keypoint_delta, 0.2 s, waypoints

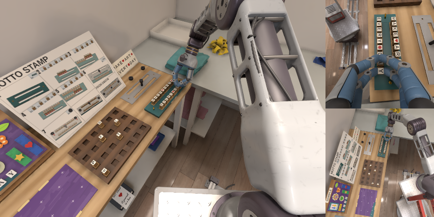R 82 538 577, -33 82 -46, -82 -1 57, 0, tips 18 -6 145, 18 5 146, -18 14 147, -18 -10 147. Base. Head 2 52. Camera 578, 0 79 61, 100 0 0

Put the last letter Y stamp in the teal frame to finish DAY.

R499505501t500501499i500497497m500489496r500508496 B500500500 E501500
